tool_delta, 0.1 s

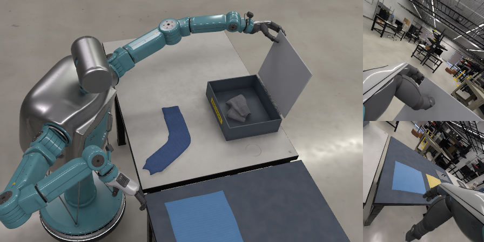R -103 1225 720, 0 100 0, 92 0 -39, 93, tips 15 -7 124, 22 101 125, 4 101 125. L 506 1066 1467, 75 27 -60, -61 -7 -79, 42, tips 15 -19 124, 21 -75 125, 5 -76 125. Base. Camera 1379, 5 75 66, 100 -6 0

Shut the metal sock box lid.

Rm500499500 L501501501500500500492t500496500i500504500m500507500 B500500500
